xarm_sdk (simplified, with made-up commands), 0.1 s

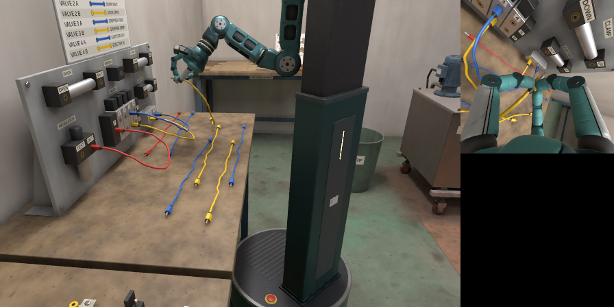R 372 280 1061, 70 36 -61, 67 -63 40, 8, tips 0 -13 138, 5 3 136, -16 9 138. Base. Camera -690 864 1290, 71 -56 -42, -62 -78 -2
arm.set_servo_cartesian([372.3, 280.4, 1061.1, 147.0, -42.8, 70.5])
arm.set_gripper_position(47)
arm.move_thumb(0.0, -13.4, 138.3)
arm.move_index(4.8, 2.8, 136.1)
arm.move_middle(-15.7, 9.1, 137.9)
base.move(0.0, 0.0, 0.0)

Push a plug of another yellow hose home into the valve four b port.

arm.set_servo_cartesian([359.8, 285.7, 1052.2, 147.3, -42.8, 72.7])
arm.set_gripper_position(0)
arm.move_thumb(0.0, -5.4, 132.3)
arm.move_index(2.5, 1.6, 135.6)
arm.move_middle(-7.2, 1.1, 130.5)
base.move(-0.1, 0.0, 0.0)
